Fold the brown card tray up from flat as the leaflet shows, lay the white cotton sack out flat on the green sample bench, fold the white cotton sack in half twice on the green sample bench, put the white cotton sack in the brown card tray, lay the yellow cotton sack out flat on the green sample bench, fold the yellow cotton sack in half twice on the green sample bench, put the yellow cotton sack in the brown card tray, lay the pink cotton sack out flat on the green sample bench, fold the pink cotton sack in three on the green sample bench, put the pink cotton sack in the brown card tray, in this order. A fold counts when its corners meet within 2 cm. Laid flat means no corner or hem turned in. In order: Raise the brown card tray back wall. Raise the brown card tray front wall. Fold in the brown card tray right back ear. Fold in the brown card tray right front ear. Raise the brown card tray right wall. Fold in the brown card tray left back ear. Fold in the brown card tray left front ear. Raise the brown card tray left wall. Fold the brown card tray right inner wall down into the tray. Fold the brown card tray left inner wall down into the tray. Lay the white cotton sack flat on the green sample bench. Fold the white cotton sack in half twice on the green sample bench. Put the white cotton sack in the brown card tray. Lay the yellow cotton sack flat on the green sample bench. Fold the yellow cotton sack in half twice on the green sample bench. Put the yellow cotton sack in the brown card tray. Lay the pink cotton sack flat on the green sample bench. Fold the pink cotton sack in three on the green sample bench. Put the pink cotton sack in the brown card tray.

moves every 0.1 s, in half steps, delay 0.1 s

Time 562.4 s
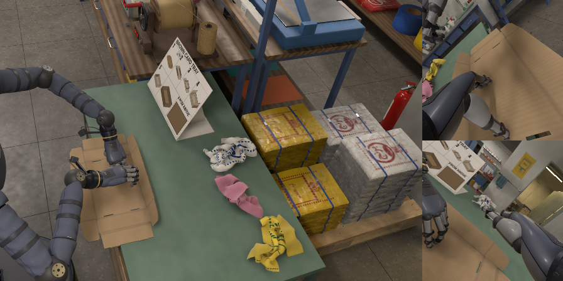C545 R452822505535591522578458547000t574580591i522587616m504587614r487580608l468570593e414803403 L434851543503600497457504590096t515514622i521394624m504392625r487393622l472396602e359786606

Rt448436516i499507502m500511506r501519508l502530504 Lt502486504
Rt461464500i500502500m500507502l502519498 Lt502486504m500514502
Rt486486497i500503500r500504501l502505498
Rt493494499r500503501l501501500 Lt502486504
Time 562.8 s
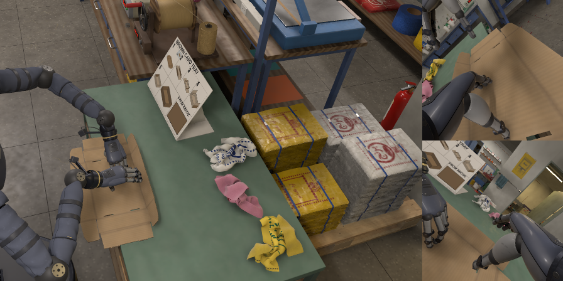C545 R452822505535591522578458547095t522494625i521603625m504603625r488604621l471604602e415803403 L434851543503600497457504590096t515514623i521394624m504392625r487393622l472396602e359786606

Rr500502500 Lt502485504m499515503
Rt498500500r500501500
R495506503501500497500
R475512499504502494500e486510494 Lt502485504m499516503
